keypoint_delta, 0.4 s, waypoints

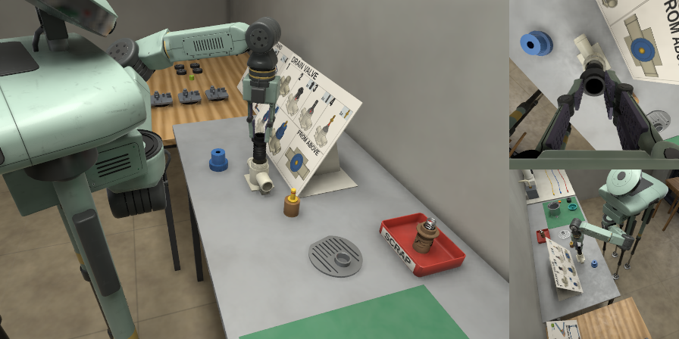R 23 445 829, 0 100 0, 97 0 -23, 30. Base. Camera 611, 1 56 83, 100 -2 0

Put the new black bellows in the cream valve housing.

R501503500509501499491501503 B500500500
